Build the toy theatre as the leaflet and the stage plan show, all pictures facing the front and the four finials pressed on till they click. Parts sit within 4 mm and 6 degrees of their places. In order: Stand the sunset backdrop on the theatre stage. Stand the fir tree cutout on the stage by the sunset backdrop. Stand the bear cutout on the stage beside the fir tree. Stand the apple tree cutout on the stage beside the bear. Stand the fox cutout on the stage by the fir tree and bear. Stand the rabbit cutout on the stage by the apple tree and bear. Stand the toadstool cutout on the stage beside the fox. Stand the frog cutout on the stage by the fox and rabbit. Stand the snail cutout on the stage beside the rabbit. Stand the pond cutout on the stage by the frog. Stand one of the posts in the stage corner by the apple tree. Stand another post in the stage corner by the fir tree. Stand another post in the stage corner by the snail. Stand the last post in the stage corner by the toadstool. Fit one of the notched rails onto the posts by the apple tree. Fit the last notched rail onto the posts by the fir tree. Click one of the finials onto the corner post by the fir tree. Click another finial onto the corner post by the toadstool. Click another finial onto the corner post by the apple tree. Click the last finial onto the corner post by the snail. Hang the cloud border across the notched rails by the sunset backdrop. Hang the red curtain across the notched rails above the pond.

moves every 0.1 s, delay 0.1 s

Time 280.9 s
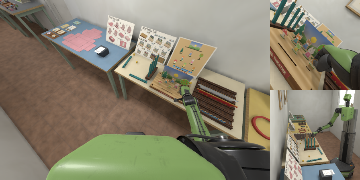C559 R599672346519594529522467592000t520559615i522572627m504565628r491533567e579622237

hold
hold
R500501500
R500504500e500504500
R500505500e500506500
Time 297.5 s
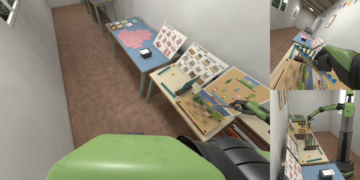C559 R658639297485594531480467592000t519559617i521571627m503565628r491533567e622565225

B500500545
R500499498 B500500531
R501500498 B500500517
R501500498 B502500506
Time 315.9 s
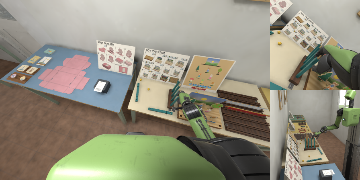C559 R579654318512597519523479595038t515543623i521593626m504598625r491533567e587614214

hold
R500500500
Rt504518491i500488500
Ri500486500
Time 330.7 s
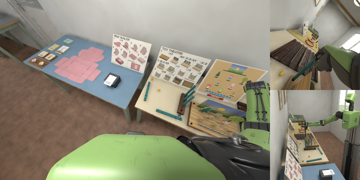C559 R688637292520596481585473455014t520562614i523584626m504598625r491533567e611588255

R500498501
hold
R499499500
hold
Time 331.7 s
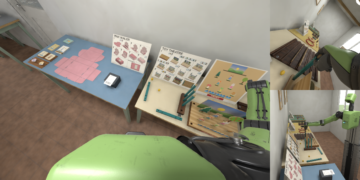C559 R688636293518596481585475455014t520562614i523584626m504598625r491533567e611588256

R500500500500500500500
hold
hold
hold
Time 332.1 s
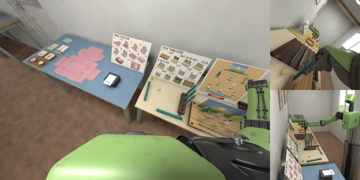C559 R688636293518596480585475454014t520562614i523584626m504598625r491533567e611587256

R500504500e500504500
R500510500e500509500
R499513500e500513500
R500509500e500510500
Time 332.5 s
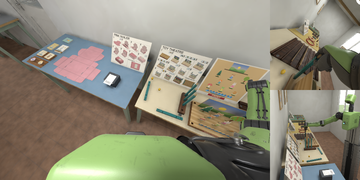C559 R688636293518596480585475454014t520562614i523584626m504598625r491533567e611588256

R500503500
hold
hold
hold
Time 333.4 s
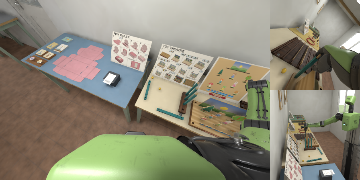C559 R688636293518596480585475454043t515539625i523594625m504598625r491533567e611587256

Rt502509498i499496500
Rt502512497
Rt501508498
Ri499499500
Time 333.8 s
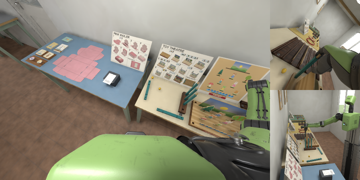C559 R688636293518596480585475454043t515539624i522594625m504598625r491533567e611587256

Rt500502499
hold
Rt500501500
hold
R499496500e500496500
R499488500e500489500
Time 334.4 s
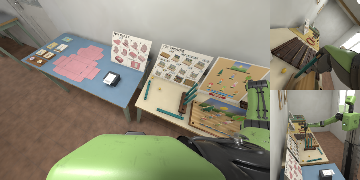C559 R688636293518596480585475454038t516543623i521593625m504598625r491533567e611588256

R500480500e500481500
R500474499e501477500
R499471499e501475500
R499473500e501476500
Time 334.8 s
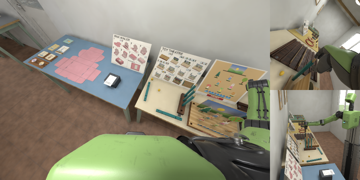C559 R688635293518596480585475454038t516543623i521593625m504598625r491533567e611589256

R499475500e500477500
R500477500e500477500
R500477500e500477500
R499478499e500478500
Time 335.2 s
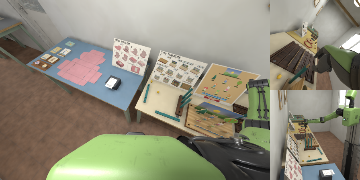C559 R688635293518596480585474454038t516543623i521593625m504598625r491533567e611588256

R499482499e499479500
R499490500
hold
hold
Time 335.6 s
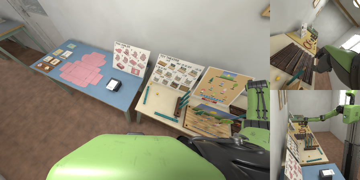C559 R688636293518596480585475454038t516543623i521593625m504598625r491533567e611587256

R501499500
hold
hold
R497501503500497500500
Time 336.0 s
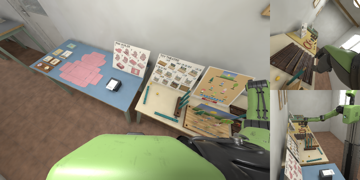C559 R688636293518596480585475454038t516543623i521593625m504598625r491533567e611587256

R493505507499493499500
R488510512498489499500
R484512515498485499500
R481513517497482499500
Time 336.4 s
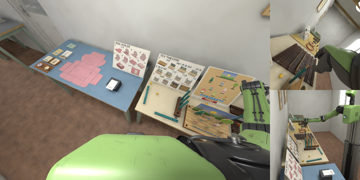C559 R685639296521596481590473465038t516543623i521593625m504598625r491533567e610590254

R478513516498481499500
R476512516498482499500
R475511515499482499500
R474510515499482500500
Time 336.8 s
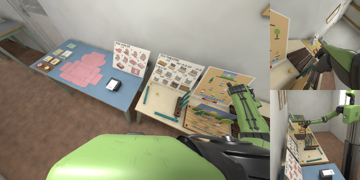C559 R676644303528595484595470490038t516543623i521593625m504598625r491533567e609594247

R472510514499482500500
R471509514499481501500
R469508512500481501500
R467507512500482501500
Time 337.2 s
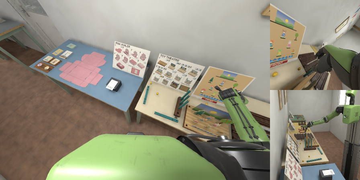C559 R665647308532594490594470516038t516543623i521593625m504598625r491533567e609595239

R466507511500482502500
R465506509500482502500
R463506507500482502500
R461505506500482503500
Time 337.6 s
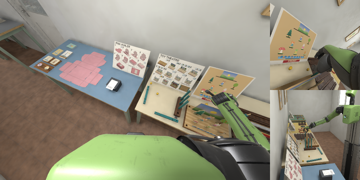C559 R651650312532595499587471540038t516543623i521593625m504598625r491533567e609595231

R460504505500481503500
R459503505501481503500
R458502504501482504500
R457501502501482504500
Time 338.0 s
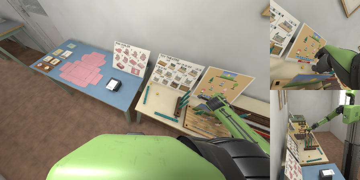C559 R634651315528596507574474562038t516543623i521593625m504598625r491533567e610592225

R456500500501482504500
R455499499501482504500
R455498497501483505500
R458498496501484505500
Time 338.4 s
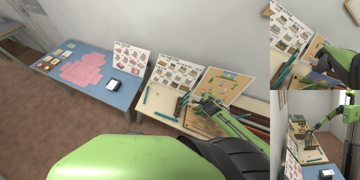C559 R616650315520597514557477579038t516543623i521593625m504598625r491533567e611589221

R463498495501486505500
R472498496501490504500
R481498496501493503500
R489499498500496502500
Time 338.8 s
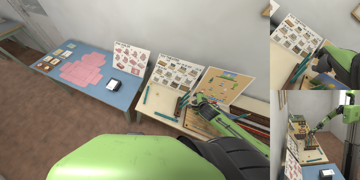C559 R602649314511598519544478587038t516543623i521593625m504598625r491533567e612586218

R493499498500497501500
R496499499
R497499499
hold
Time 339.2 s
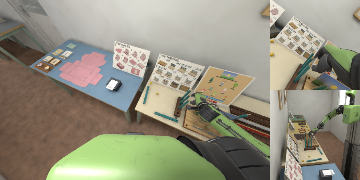C559 R599648314509598519541479589038t516543623i521593625m504598625r491533567e613585217

R499500500
hold
hold
R500501500
R500505500e500504500
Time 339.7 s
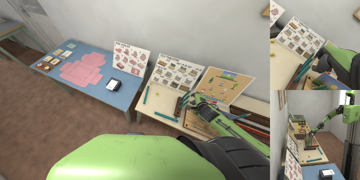C559 R599649314509598519541479589038t516543623i521593625m504598625r491533567e613585217

R500513500e501512500
R500522500e500521500
R500526500e498527499
R500526500e498527499
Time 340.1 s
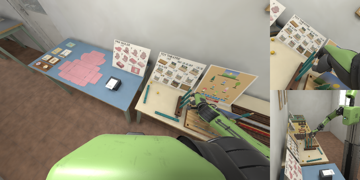C559 R599649313509598519541479589038t516543623i521593625m504598625r491533567e612584217

R500522500e501521501
R499515500e504513502
hold
R500501500
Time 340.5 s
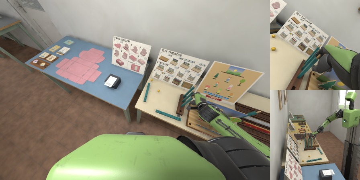C559 R599648314509598519541479589038t516543623i521593625m504598625r491533567e612585217

R500500500
hold
hold
Rt504516492i500491500
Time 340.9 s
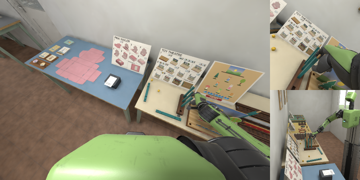C559 R599648314509598519541479589038t516543623i521593625m504598625r491533567e613585217

Rt504517491i501486500
Rt504515491i501487500
Rt501507496i500490500
Rt501506496i499491500
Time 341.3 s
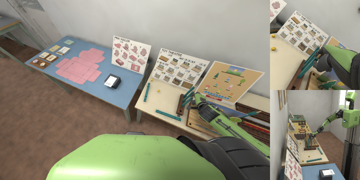C559 R599649314509598519541479589017t519558615i522582625m504598625r491533567e613585217

Rt502509494
Rt502511493
Rt503512492
Rt503513491
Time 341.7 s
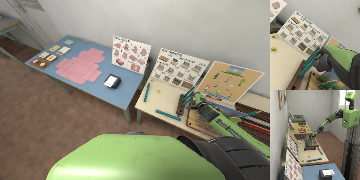C559 R599649314509598519541479589016t519560615i521582626m504598625r491533567e612585217

Rt503513491
hold
hold
R500497500
R500491500e501490500
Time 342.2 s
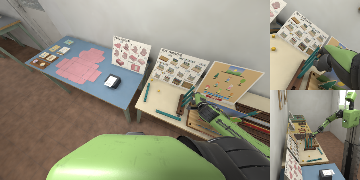C559 R599649314509598519541479589015t520562614i521584626m504598625r491533567e613585217

R499483500e501482500
R499476500e503474502
R499476500e504473502
R500479500e501478501
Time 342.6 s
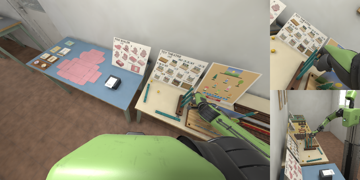C559 R599647314509598519541479589014t520562614i521584626m504598625r491533567e614583218

R501487500e494490496
Re493498495
hold
hold
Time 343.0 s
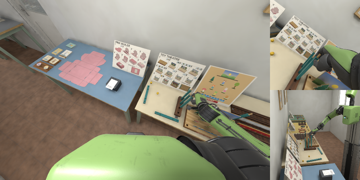C559 R599649313509598519541479589014t520562614i521584626m504598625r491533567e613585217

R499499501
hold
R503500501
R513502502
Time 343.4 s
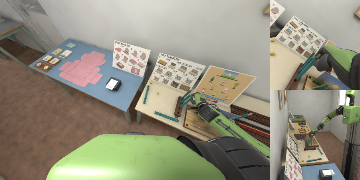C559 R599649314509598519541479589014t520562614i521584626m504598625r491533567e612586217

R526505504
R538506507500499499500
R543506507
R538504505501500500500
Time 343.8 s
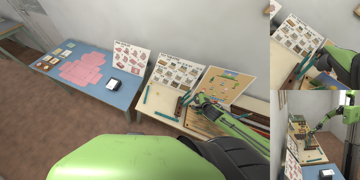C559 R609650315510598520540478589014t520562614i521584626m504598625r491533567e616578220

R529502503
R519500502
R512499501500500500500
R508499500
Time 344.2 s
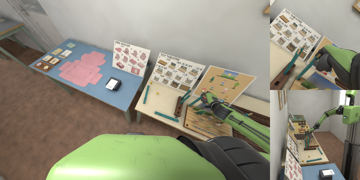C559 R622652317509598520540478589014t520562614i521584626m504598625r491533567e619571224

R505500500
R502500500
hold
hold
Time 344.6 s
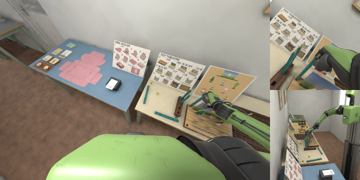C559 R624652317509598520540478589014t520562614i521584626m504598625r491533567e620570225

R500500500
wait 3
R499503500e500503500
R499505500e500505500
R500505500e500504500
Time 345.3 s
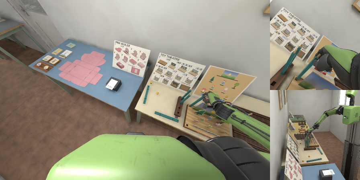C559 R624652317509598520540478589014t520562614i521584626m504598625r491533567e620570225

hold
R500500500
hold
hold
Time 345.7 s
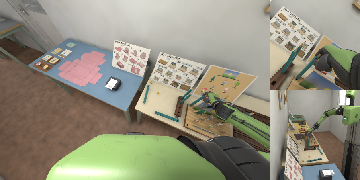C559 R624652317509598520540478589014t520563613i521585626m504598625r491533567e620570225

R500499499
R501499499
R501500499500500500500e501496502
hold
hold
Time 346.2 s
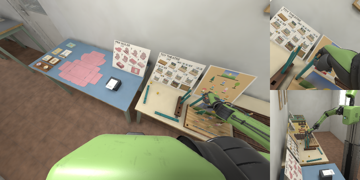C559 R625652316509598520540478589014t520563613i521585626m504598625r491533567e620570225

R500499501500500500500
hold
hold
R500499500
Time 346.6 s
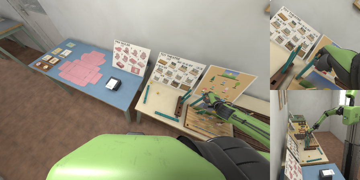C559 R625652316509598519540479589014t520563613i521585626m504598625r491533567e620569225

hold
hold
hold
R500499499
R500498499
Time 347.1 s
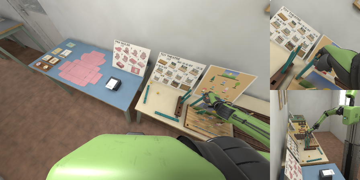C559 R625651316509598519540479589014t520563613i521585626m504598625r491533567e621568226

R500499500500500500500e501497502
R500500500
hold
hold
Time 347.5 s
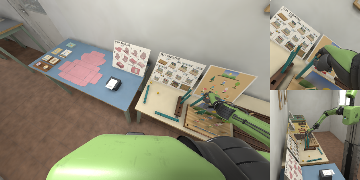C559 R625651316509598519541479589014t520563613i521585626m504598625r491533567e621567226

hold
R500500500
R501499501
hold
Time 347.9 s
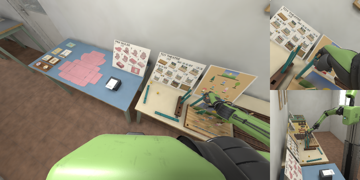C559 R625651316509598519541479589014t520563613i521585626m504598625r491533567e621567226

hold
hold
R500501500
R500504500e500504499
R500505500e500505500
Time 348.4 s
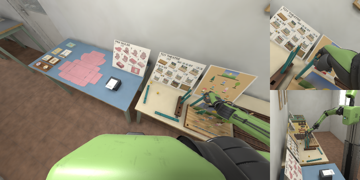C559 R626651317509598519540479589014t520563613i521585626m504598625r491533567e621567226

Re500503501
R500502500
hold
hold
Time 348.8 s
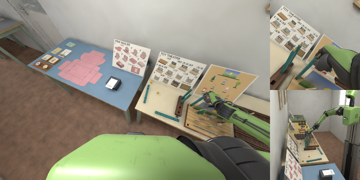C559 R626651317509598519540479589013t521564612i521586626m504598625r491533567e621568226

R500501499
R500500499
R500498499e500496500
hold
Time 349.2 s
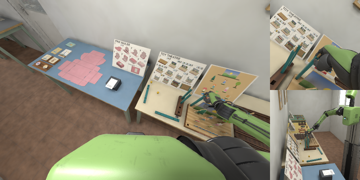C559 R625651317509598519540479589013t521564612i521586626m504598625r491533567e621567226

R500498500
hold
hold
hold
